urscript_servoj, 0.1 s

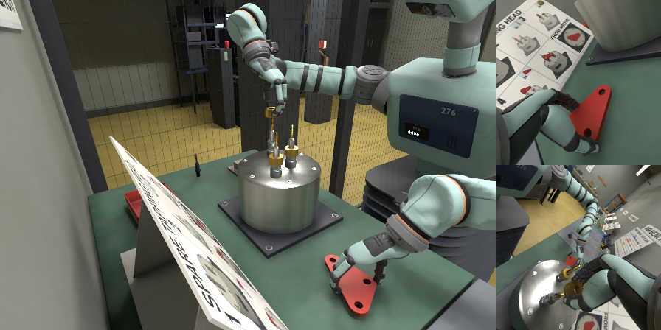R joints 95 64 -42 91 154 -108 -1, 516 -149 260, 0 0 -100, -3 100 0, 23, tips 13 20 104, 17 54 105, 3 57 105. L joints 90 73 -84 122 67 -61 83, 527 160 17, -1 -3 -100, -94 34 0, 64, tips 13 -3 105, 18 -79 105, 3 -79 105. Torso joints 144. Base. Camera 848 386 429, -39 -81 -44, -89 45 -3
servoj([1.6565, 1.1244, -0.7397, 1.5915, 2.6867, -1.8833, -0.0187]) # right
rq_move(184) # right
set_thumb([0.013, 0.020, 0.104]) # right
set_index([0.017, 0.054, 0.105]) # right
set_middle([0.003, 0.057, 0.105]) # right
servoj([1.5660, 1.2755, -1.4652, 2.1375, 1.1712, -1.0583, 1.4504]) # left
rq_move(54) # left
set_thumb([0.013, -0.003, 0.105]) # left
set_index([0.018, -0.079, 0.105]) # left
set_middle([0.003, -0.079, 0.105]) # left
set_torso([0.144])
set_base([0.000, 0.000, 0.0000])

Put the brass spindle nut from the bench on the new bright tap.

servoj([1.6154, 1.1079, -0.7330, 1.5895, 2.6913, -1.8962, -0.0824]) # right
rq_move(230) # right
set_thumb([0.014, 0.037, 0.100]) # right
set_index([0.017, 0.044, 0.102]) # right
set_middle([0.003, 0.051, 0.104]) # right
servoj([1.5662, 1.2759, -1.4649, 2.1372, 1.1719, -1.0576, 1.4495]) # left
rq_move(102) # left
set_thumb([0.014, -0.036, 0.100]) # left
set_index([0.017, -0.057, 0.105]) # left
set_middle([0.003, -0.068, 0.105]) # left
set_base([0.000, 0.000, 0.0002])
